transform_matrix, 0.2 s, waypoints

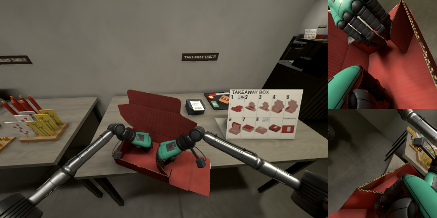R 366 -33 840, -1 14 -99, -6 99 14, 0, tips 15 46 122, 22 51 126, 4 49 124, -12 51 122, -27 52 109. L 469 57 798, 14 -2 -99, 4 100 -1, 0, tips 14 -41 124, 21 -49 125, 5 -49 124, -13 -51 122, -27 -53 109. Base. Head -5 35. Camera 115 -8 1368, 78 -7 -63, -9 -100 1
right matrix: -0.998 -0.064 -0.007 0.366 -0.064 0.988 0.140 -0.033 -0.002 0.141 -0.990 0.840; gripper: 0.000; thumb: 0.015 0.046 0.122; index: 0.022 0.051 0.126; middle: 0.004 0.049 0.124; ring: -0.012 0.051 0.122; little: -0.027 0.052 0.109
left matrix: -0.989 0.040 0.144 0.469 0.037 0.999 -0.018 0.057 -0.144 -0.012 -0.989 0.798; gripper: 0.000; thumb: 0.014 -0.041 0.124; index: 0.021 -0.049 0.125; middle: 0.005 -0.049 0.124; ring: -0.013 -0.051 0.122; little: -0.027 -0.053 0.109
base: 0.000 0.000 0.000
head: -0.086 0.612

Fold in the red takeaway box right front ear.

right matrix: -0.999 -0.050 -0.008 0.369 -0.051 0.988 0.145 -0.033 0.000 0.145 -0.989 0.839; gripper: 0.001; thumb: 0.018 0.068 0.111; index: 0.019 0.035 0.118; middle: 0.005 0.042 0.121; ring: -0.012 0.052 0.122; little: -0.027 0.053 0.110
left matrix: -0.989 0.039 0.141 0.470 0.038 0.999 -0.006 0.061 -0.141 0.000 -0.990 0.786; thumb: 0.016 -0.055 0.119; index: 0.020 -0.043 0.122; middle: 0.004 -0.047 0.123; ring: -0.013 -0.051 0.121
head: -0.083 0.612
